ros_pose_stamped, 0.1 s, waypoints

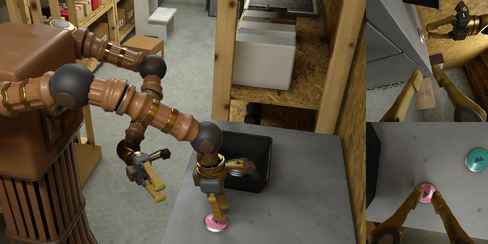R 660 -211 946, 20 0 -98, -1 -100 0, 22. L 486 -146 908, 67 -74 0, 0 0 100, 24. Camera 730 -920 1665, -19 81 -55, 97 23 1
right_pose: {position: {x: 0.6598, y: -0.2107, z: 0.9460}, orientation: {x: 0.995, y: -0.006, z: 0.100, w: 0.002}}
right_gripper: {position: 0.0217}
left_pose: {position: {x: 0.4861, y: -0.1461, z: 0.9080}, orientation: {x: 0.661, y: 0.255, z: 0.254, w: 0.659}}
left_gripper: {position: 0.0240}

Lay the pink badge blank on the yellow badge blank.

right_pose: {position: {x: 0.6618, y: -0.2118, z: 0.9458}, orientation: {x: 0.995, y: -0.006, z: 0.103, w: 0.003}}
left_pose: {position: {x: 0.4861, y: -0.1461, z: 0.9081}, orientation: {x: 0.661, y: 0.255, z: 0.254, w: 0.659}}
